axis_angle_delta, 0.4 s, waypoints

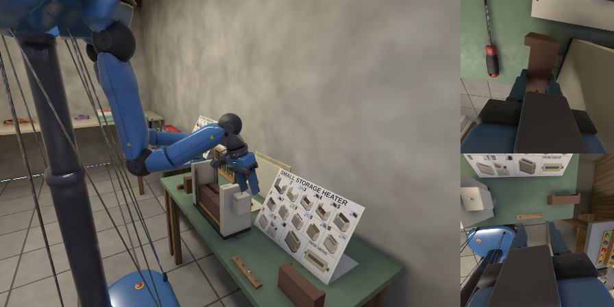R 406 -439 336, 24 -17 -96, 13 -97 21, 47. L 479 171 121, 0 0 -100, -1 -100 0, 40. Base. Camera -26 -1028 708, 49 81 -32, 86 -52 0

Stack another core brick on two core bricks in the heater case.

right position: -0.1 0.0 -0.1
left position: 0.0 0.0 0.4; rotation: 0.19 0.10 0.98 0.9; gripper: 3.0
base: 0.0 0.0 0.0
